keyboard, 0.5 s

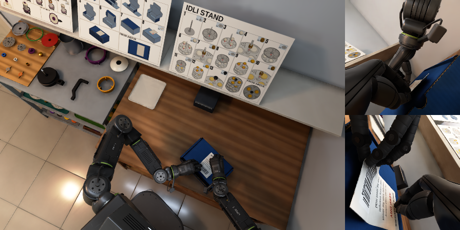R 218 1236 239, 30 81 49, -34 -39 85, 0, tips 11 39 104, 18 43 106, 3 42 105, -11 43 102, -24 44 92. L 130 1232 192, 69 70 19, -67 72 -18, 0, tips 12 -33 104, 18 -42 105, 4 -47 105, -10 -38 102, -23 -41 92. Base. Camera 2122, 0 93 36, 100 0 0

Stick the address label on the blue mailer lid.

R> d1 f2 thumb 0 -1 1 index 1 1 0 L> d1 r8 s1 thumb -1 7 2 index 1 -6 2 middle 1 -2 1
